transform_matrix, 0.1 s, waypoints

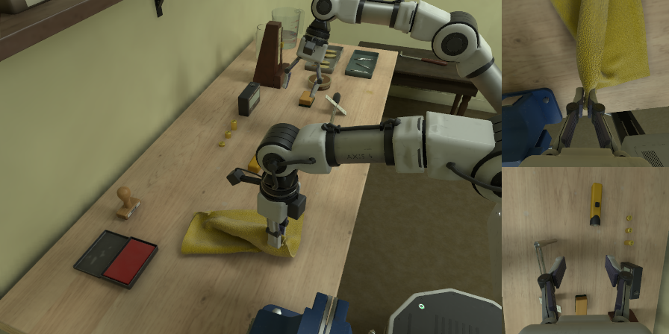R 696 -176 158, 17 34 -93, 98 7 21, 67. L 602 289 89, 1 1 -100, -20 -98 -1, 5. Camera 460 754 687, 29 -70 -65, -93 -37 -2
right matrix: -0.136 0.976 0.172 0.696 0.939 0.071 0.338 -0.176 0.317 0.207 -0.925 0.158; gripper: 0.067
left matrix: 0.979 -0.202 0.005 0.602 -0.202 -0.979 0.009 0.289 0.004 -0.010 -1.000 0.089; gripper: 0.005

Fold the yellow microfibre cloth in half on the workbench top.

right matrix: -0.136 0.976 0.173 0.697 0.938 0.070 0.338 -0.176 0.318 0.208 -0.925 0.158
left matrix: 0.999 0.050 0.000 0.591 0.050 -0.999 0.002 0.245 0.000 -0.002 -1.000 0.086; gripper: 0.004
